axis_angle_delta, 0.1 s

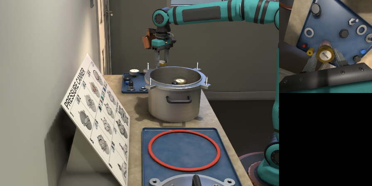R 570 -346 957, 0 0 -100, 77 63 0, 54. Camera 820 1115 1439, -9 -91 -40, -100 9 0

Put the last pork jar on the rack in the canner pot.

position: 0.0 -0.1 3.5; rotation: 0.14 0.98 0.10 0.1; gripper: 4.4
